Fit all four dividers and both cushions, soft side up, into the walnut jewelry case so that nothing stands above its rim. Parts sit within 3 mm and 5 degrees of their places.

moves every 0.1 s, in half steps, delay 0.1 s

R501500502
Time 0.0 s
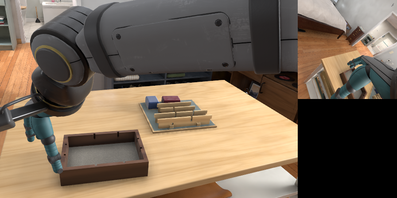C525 R463563330500600500434500575081t513490603i518589604m503589605e551504277

B502497497
B508489488
B516479477
B524469466
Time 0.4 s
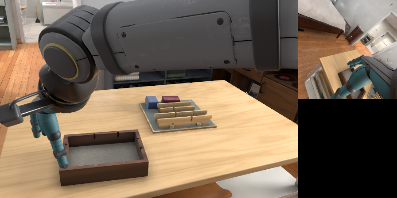C525 R465563335500600500436500577081t513490603i518589604m503589605e552504279

B530460457
B535453450
B537449445
B538448443
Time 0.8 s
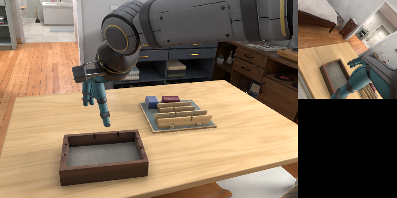C525 R480563369500600500446500584081t513490603i518589604m503589605e558504299

B537449445
B535452449
B530458456
R500498500 B524467464
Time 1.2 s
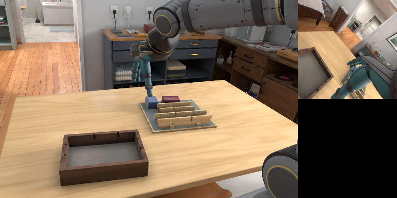C525 R503563406500600500460500592081t513490603i518589604m503589605e569504325

B517478475
B510489487
hold
hold
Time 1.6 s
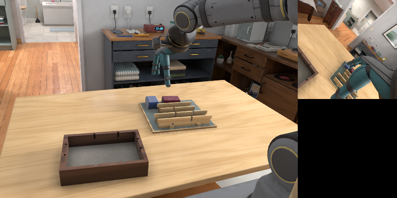C525 R514563419499600500466500594081t513490603i518589604m503589605e576504337

hold
hold
R501502504
R498510518
R498522538500502497500
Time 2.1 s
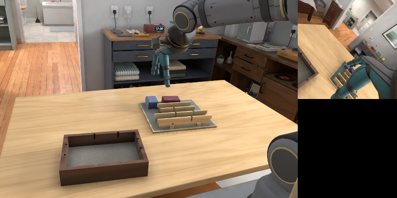C525 R513563419500600500466500594081t513490603i518589604m503589605e576504337

R502536565501502494500
R508548587503504493500t500502501i500498501m500497500
R518562599503504493500t500508501i500492501m500492500
R531572603503504493500t500511501i500489501m500488500
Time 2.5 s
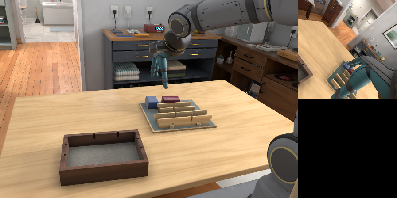C525 R513569429502600500467500594081t513490603i518589604m503589605e573505346

R547580594504504492500t500512500i500488500m500488500
R563586583504504492500t500512500i500489500m500488500
R577590568505506489500t500512500i500489500m500488500
R583592559505506489500t500514500i500488500m500488500
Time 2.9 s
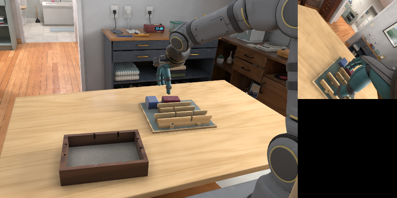C525 R521583446507600502470501595058t513504604i518574605m503575605e569508360

R580588554503506490500t500513500i500489500m500488500
R572580554503506490500t500511500i500488500m500488500
R557564550t500509500i500494500m500495500
R540550540503504493500t500503500i500494500m500495500
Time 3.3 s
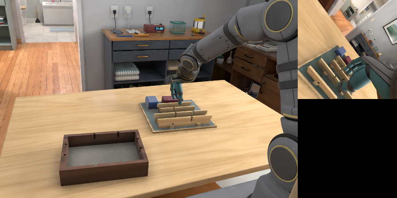C525 R535599456514599503473501596030t513518605i518561606m503560605e568512370

R524528524502502496500t500504500m500497500
R511512512t500502499i500496499
Rt500501500i500499500m500498500
Rt500503499i500497499m500498499
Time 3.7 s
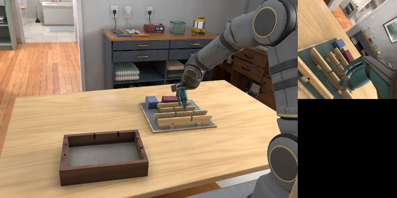C525 R540605462516599504475501597019t513523605i518555605m504555605e566515375

Rt501507498i500495499m500497499
Rt500501500i500501500m499500500
Rt500498501i500502501m500501501
Ri500503501
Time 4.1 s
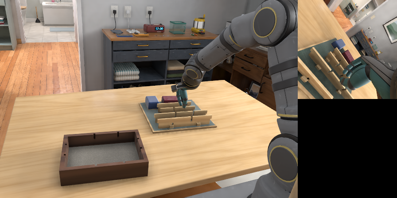C525 R540605462516599504475500597013t513527604i518552605m503553605e566515375

hold
hold
R501498502
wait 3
R503510500
R506524501500498500500
R504538502
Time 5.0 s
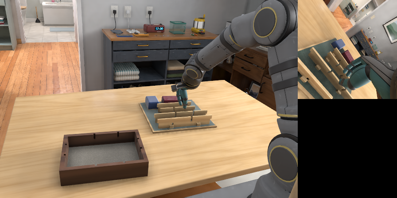C525 R541605462516599504475500597017t513524605i518554606m504555606e566515375

R504544502t500504500i500496500m500496500
R501540502t500506500i500494500m500494500
R500532500t500506500i500494500
R500518500t500505500i500494500m500494500
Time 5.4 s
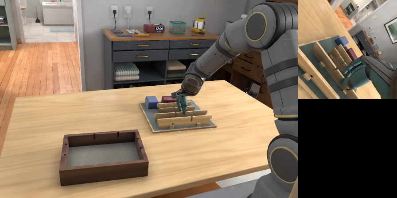C525 R541613462516599504474501597012t513527605i518551606m504552606e563517378

Rt500505500i500494500m500494500
Rt500505500i500494500m500494500
Rt500503499i500497499m500498499
Rt501508497i499495497m500498498
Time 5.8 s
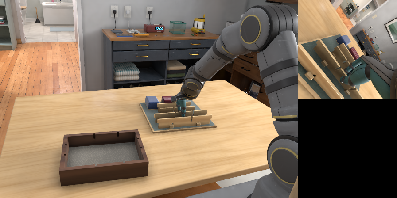C525 R541615462516599504474500597002t513531605i518546606m503546606e562518378

Rt501514494i499492496m500497497
R501494502t501516494i499493496
R501488502
R501476502
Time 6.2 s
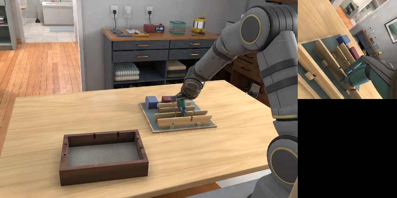C525 R541615462516599504474500597000t513531605i517544606m503545605e562518378

R500468500t502514495i500491496
R500454500
R500444500
R500446500
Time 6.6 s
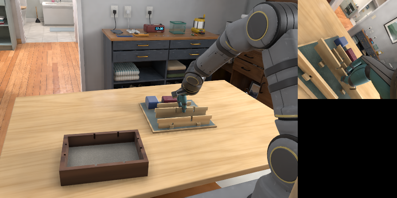C525 R541610462516599504474500597000t513533604i518545606m503546605e565516376

R500454500
R500472500
hold
hold
